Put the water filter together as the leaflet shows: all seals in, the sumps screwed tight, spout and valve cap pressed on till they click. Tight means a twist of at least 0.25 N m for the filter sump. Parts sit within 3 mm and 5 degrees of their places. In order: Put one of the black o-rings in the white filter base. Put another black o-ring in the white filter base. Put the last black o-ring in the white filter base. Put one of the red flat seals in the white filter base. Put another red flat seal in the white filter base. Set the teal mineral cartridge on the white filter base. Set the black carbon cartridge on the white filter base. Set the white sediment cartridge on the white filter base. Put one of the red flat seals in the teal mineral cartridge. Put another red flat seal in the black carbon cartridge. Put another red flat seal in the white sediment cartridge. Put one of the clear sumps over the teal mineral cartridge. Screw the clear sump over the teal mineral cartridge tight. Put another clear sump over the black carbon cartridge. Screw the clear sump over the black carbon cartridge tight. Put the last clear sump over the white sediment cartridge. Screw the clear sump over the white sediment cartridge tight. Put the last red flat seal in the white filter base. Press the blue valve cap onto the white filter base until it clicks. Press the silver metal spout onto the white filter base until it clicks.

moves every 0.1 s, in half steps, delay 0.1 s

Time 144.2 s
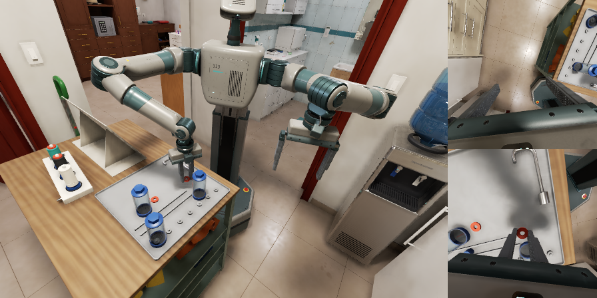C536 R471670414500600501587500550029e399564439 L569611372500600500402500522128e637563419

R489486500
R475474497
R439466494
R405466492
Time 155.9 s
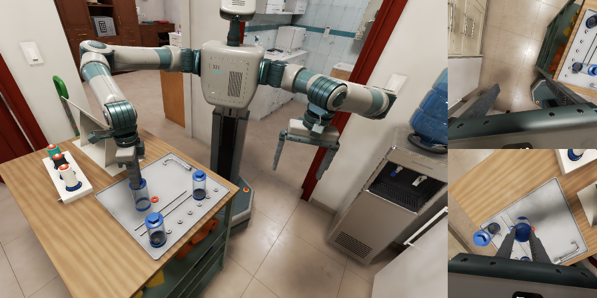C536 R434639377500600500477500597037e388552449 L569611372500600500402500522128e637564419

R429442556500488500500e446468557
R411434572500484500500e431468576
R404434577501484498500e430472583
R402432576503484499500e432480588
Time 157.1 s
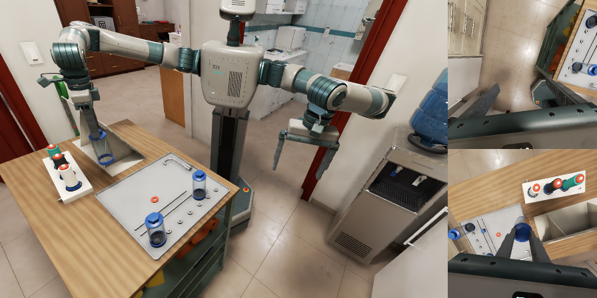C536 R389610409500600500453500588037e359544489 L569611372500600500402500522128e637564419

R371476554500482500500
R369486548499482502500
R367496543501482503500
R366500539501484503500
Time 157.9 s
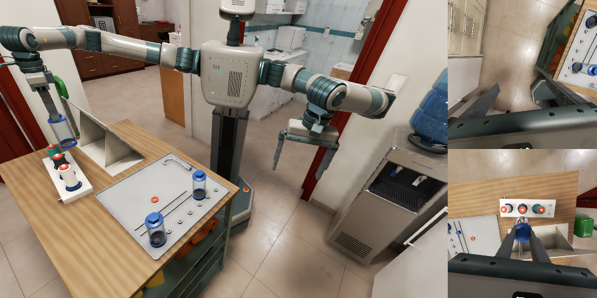C536 R344606423501600500436500577037e352550508 L568611372500600500402500522128e637564419

R389504527501486503500
R418512520500490504500
R449522512
R478522505
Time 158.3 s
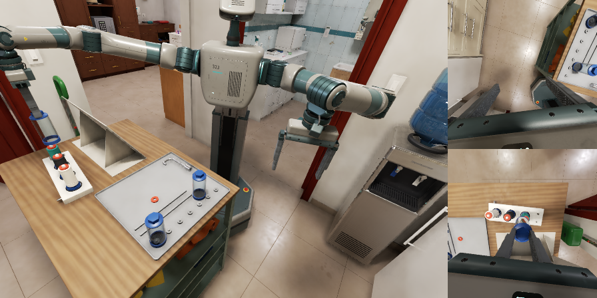C536 R324607428501600500430501571037e351550508 L568611372500600500402500522128e637564419

hold
R501502503500500500500
hold
R504498502
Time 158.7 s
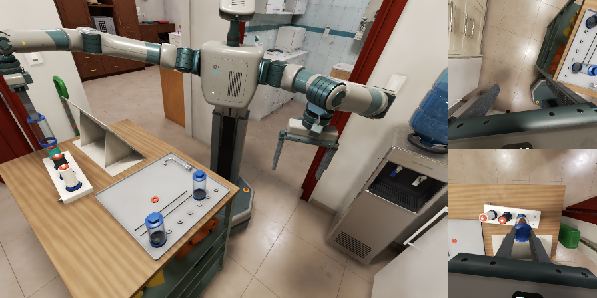C536 R321611428500600500429500570037e351551508 L568611372500600500402500522128e637564419

hold
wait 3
R505496502
R506496501
hold
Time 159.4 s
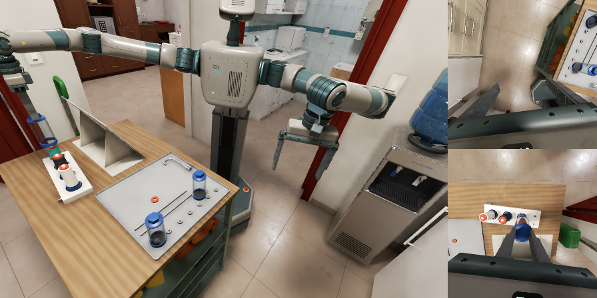C536 R321611428500600500429500570037e351552508 L568611372500600500402500522128e637564419

hold
hold
R504502502
R505510502
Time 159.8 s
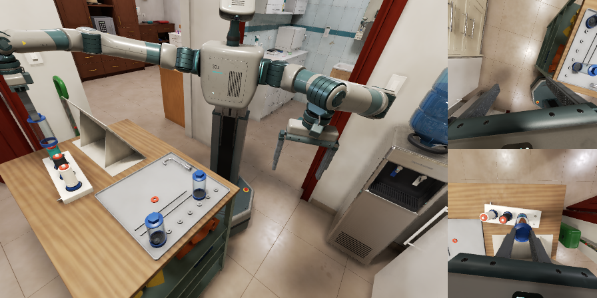C536 R321611428500600500429500570037e351552508 L568611372500600500402500522128e637564419

R506518505
R505530504
R503552503
R502578501
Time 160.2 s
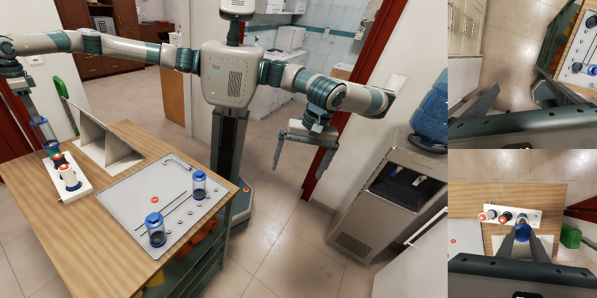C536 R322616428500600500429500570037e351554508 L568611372500600500402500522128e637564419

R501594503
R501596503
R503582503
R505566502
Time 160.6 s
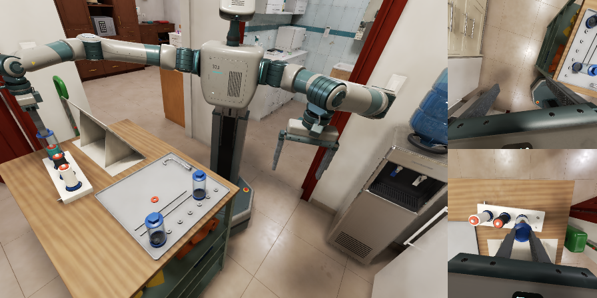C536 R322633428500600501429500570037e350560509 L568611372500600500402500522128e637564419

R504546502
R502532501
R502522501
R502516501
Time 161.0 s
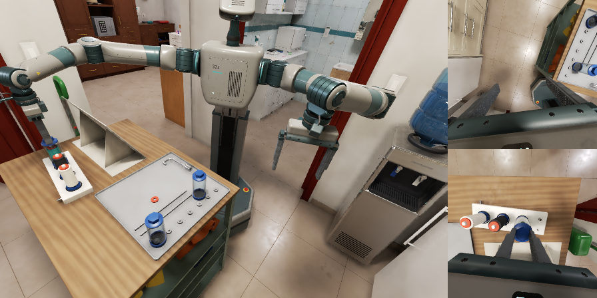C536 R322640428500600501429500570037e350562508 L568611372500600500402500522128e637564419

R502512501
R502512501500502500500e502498490
R502512501500516500500
R502512501500536500500
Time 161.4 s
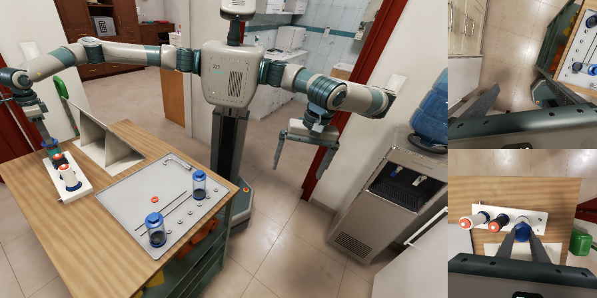C536 R322640428500600500431500572037e350562508 L569611373500600500402500522128e637564419

R499512502500570500500
R498512504500600500500
R498512504500622500500
R498512504500630500500e502498496
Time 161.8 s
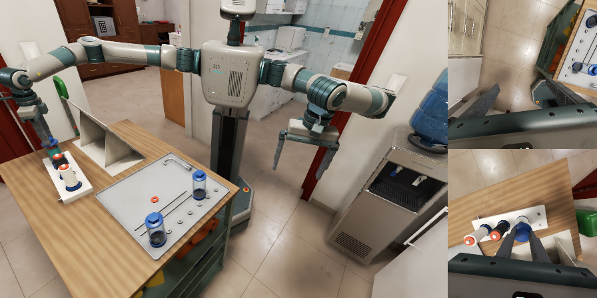C536 R322640428500600500465500594037e350562508 L569611373500600500402500522128e636564419

R498510504500634500500e502498496
R500510504500636500500e502494496
R500510504500636500500
R500510504500636500500
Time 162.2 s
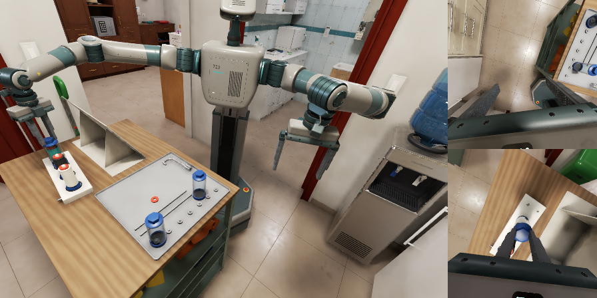C536 R322640428500600500542500591037e350561508 L569611372500600500402500522128e637564419

R500510504500636500500
R502510505500636500500
R502510505500636500500e501498498
R502510505500636500500e502492496
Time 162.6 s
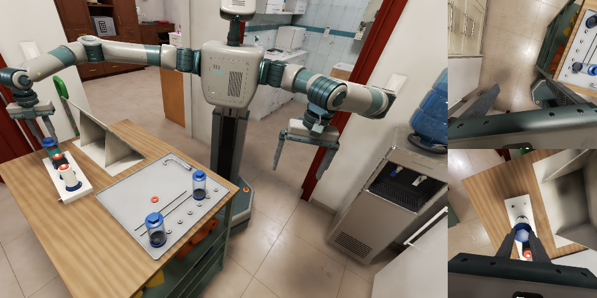C536 R322640429500600500597500524037e350561508 L569611372500600500402500522128e637564419

R502510505500636500500
R504510506500636500500
R505510504500636500500
R505510504501636498500
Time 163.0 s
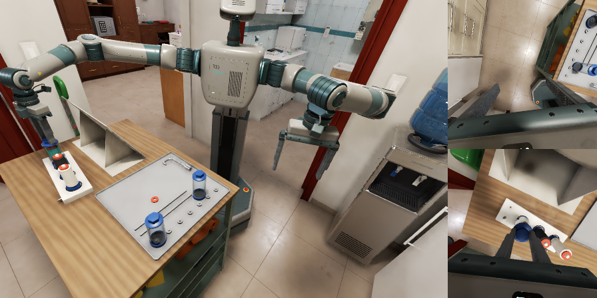C536 R322640429500600499590500456037e350559509 L569611372500600500402500522128e637564419

R505510504501636498500
R505508504501636498500e502496490
R505508502501636498500e503494488
R504508502501636498500e504492486
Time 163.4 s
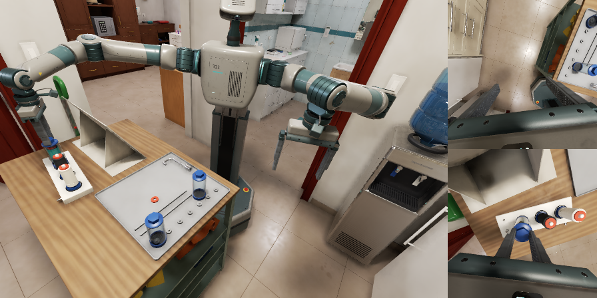C536 R322640428499600499531500405037e350559509 L569611372500600500402500522128e637564419

R504508502501636498500
R504508502499636497500
R504508502499634497500
R504506500499630497500
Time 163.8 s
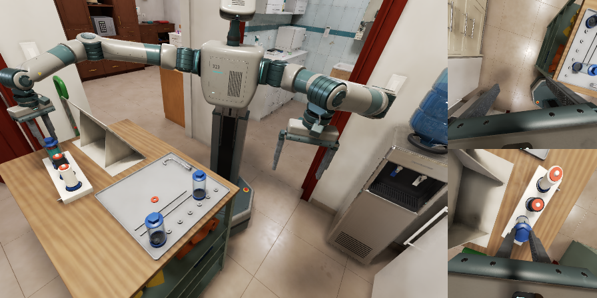C536 R322640428499600500453500412037e350558508 L568611372500600500402500522128e637564419

R504506500500614500500
R504506500500596500500
R503506499500570500500
R503506499500548500500
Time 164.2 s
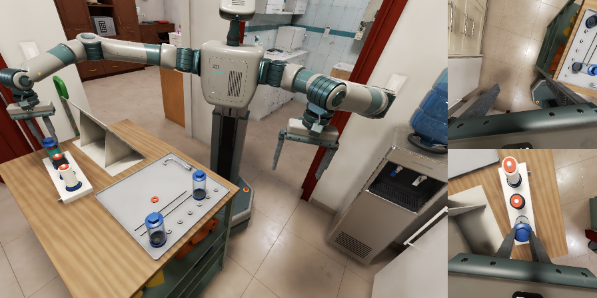C536 R322640428499600500407500463037e350558508 L568611373500600500402500522128e636564419

R503506499500526500500
hold
hold
hold
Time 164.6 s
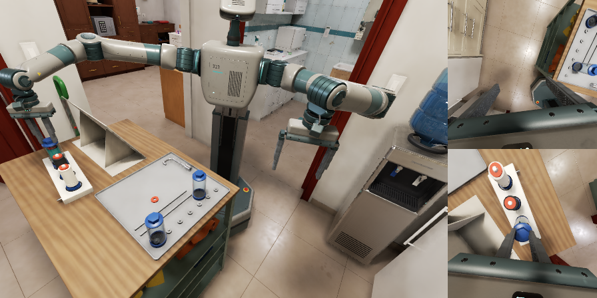C536 R322640428499600500404500473037e350558507 L569611373500600500402500522128e636564419

R504500500
R504496500498500499515
R503496499498500499513
R502494501
hold
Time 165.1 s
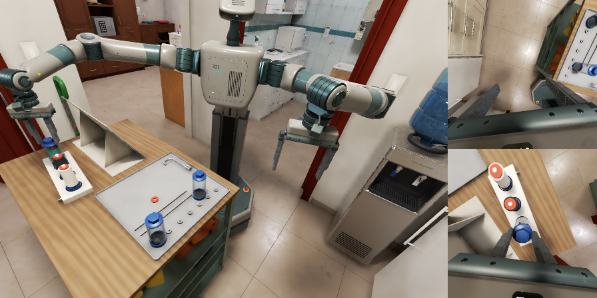C536 R322641427500600500404500473050e350558507 L568611372500600500402500522128e637564419

R503494503500498500500
R502492505500486500500
R500490504500466500500
R500490504500430500500
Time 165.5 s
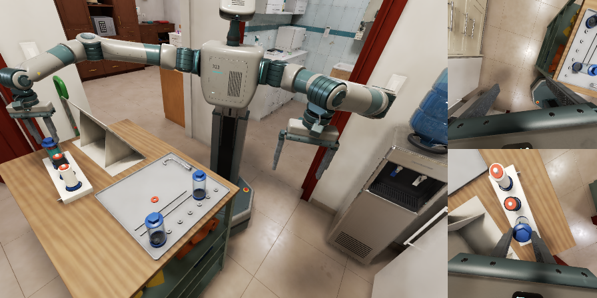C536 R322640428500600500405500469050e350558508 L568611372500600500402500522128e637564419

R500492504500400500500
R503496503500378500500
R503498503500370500500
R504498502500366500500
